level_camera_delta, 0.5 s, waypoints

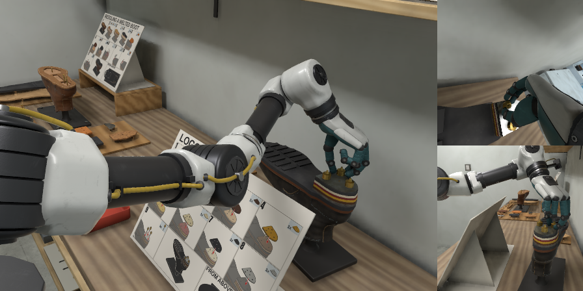R 288 421 763, 0 100 0, 98 0 -18, 17, tips 15 31 124, 24 62 125, 7 63 125, -10 40 65, -21 39 59. Base. Camera 658, 2 44 90, 100 -4 0

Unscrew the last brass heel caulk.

R500500500500484500483t501511497i498493499m500495499r500501498l501500498 B500500500
